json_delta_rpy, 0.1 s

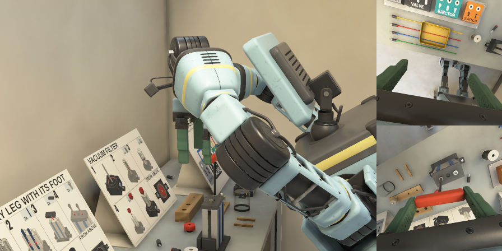R 447 -114 269, -2 -4 -100, 21 98 -4, 84. L 411 264 385, 0 -1 -100, 0 -100 1, 110. Base. Camera 110 1341 679, 27 -94 -21, -96 -27 -2

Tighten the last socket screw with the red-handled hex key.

{"right": {"position": {"x": 0.0, "y": 0.0, "z": 1.0}, "rotation": {"roll": 0.0, "pitch": 0.0, "yaw": 2.0}, "grip": 0.68}}
